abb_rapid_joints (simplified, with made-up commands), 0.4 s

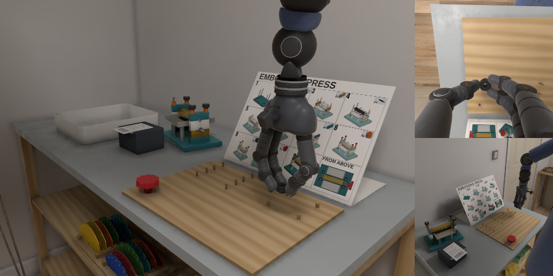R joints 87 68 -121 101 -57 -7 29, 617 -564 100, 0 0 -100, -3 100 0, 13, tips 0 -19 177, 15 18 178, -15 17 178. Torso joints 926. Base. Camera 107 -975 389, 58 76 -29, 79 -61 0
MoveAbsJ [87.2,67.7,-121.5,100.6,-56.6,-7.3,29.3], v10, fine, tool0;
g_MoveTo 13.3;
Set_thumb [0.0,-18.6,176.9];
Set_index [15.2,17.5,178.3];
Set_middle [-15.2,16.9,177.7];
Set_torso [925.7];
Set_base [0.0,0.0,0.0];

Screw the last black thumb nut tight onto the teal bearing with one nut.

MoveAbsJ [88.6,61.0,-120.5,104.6,-59.7,-8.5,27.0], v300, fine, tool0;
g_MoveTo 0.6;
Set_thumb [0.0,-11.7,174.4];
Set_index [15.2,12.2,176.6];
Set_middle [-15.2,12.8,176.2];
Set_torso [927.6];
Set_base [-0.1,0.0,0.0];
